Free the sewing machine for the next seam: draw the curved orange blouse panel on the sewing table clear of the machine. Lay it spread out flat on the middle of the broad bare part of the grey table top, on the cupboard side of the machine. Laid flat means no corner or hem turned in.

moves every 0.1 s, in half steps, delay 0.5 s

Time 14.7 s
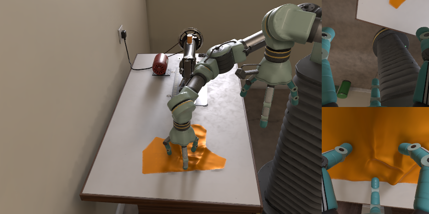C537 R511705438500600500591500459090t500447647i546526647m454526647e552634495 L569628411500600500438500579142t500582647i571459647m429459647e634577386

hold
R505498502t500491500i508505500m492506500
R505494502t500483500i518511499m482511499
Rt500476499i527516497m473517497
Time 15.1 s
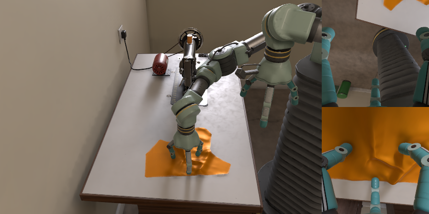C537 R513705434500600500590500456090t500447647i546527647m454526647e553634492 L569627412500600500438500579142t500582647i571459647m429459647e634577386

R504492503t500482500i527516495m471517494
Rt500488500i511506499m487507499
R504486503i500500501m500499501
R504464503t500497500i495497503m506495504
R505436504i496498502m505497502
R509406509
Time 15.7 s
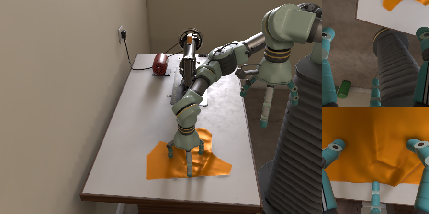C537 R513705434500600500590500457136t500427647i567539646m433540646e553634492 L569628411500600500438500579142t500582647i571459647m429459647e634577386

R514384517
R520376532
R524378544
R524398544
